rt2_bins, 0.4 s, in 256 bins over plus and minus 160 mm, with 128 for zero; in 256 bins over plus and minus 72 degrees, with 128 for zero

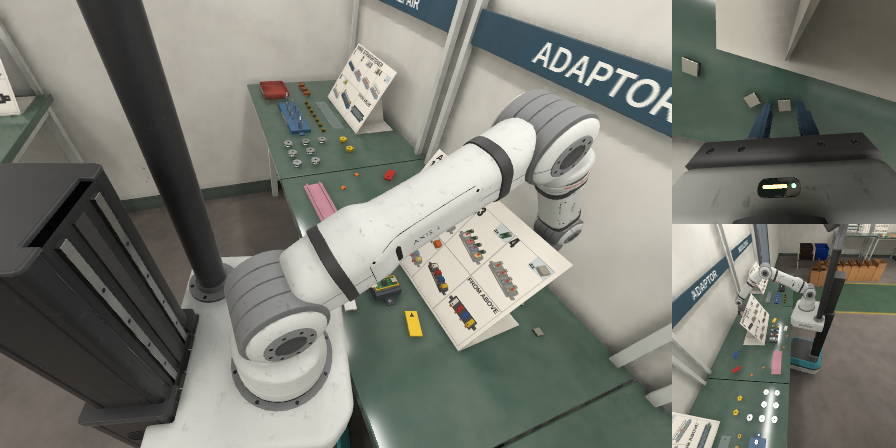R 656 206 825, 0 0 -100, -60 80 0, 34. Base. Camera 91 -209 1480, 12 70 -70, 99 -10 7

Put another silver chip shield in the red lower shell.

0 127 129 122 128 128 128 186 128 128 128
